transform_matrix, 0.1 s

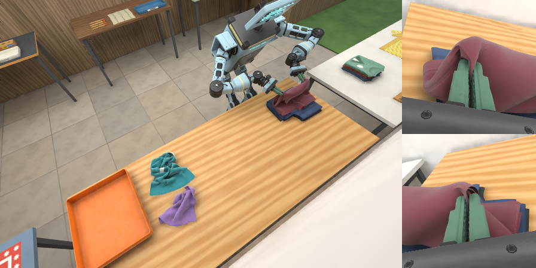R 575 -127 940, 93 28 -22, 27 -96 -7, 4. L 577 91 939, 92 -31 -22, -30 -95 7, 4. Base. Camera 1114 -1047 1874, -51 25 -82, 54 84 -8
right matrix: 0.235 0.273 0.933 0.575 -0.004 -0.959 0.282 -0.127 0.972 -0.070 -0.225 0.940; gripper: 0.004
left matrix: 0.235 -0.300 0.924 0.577 -0.004 -0.951 -0.308 0.091 0.972 0.069 -0.225 0.939; gripper: 0.004
base: 0.000 0.000 0.000

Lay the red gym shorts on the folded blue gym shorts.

right matrix: 0.299 0.268 0.916 0.561 -0.004 -0.959 0.282 -0.125 0.954 -0.088 -0.286 0.919; gripper: 0.000
left matrix: 0.300 -0.295 0.907 0.565 -0.004 -0.951 -0.308 0.091 0.954 0.088 -0.286 0.920; gripper: 0.000
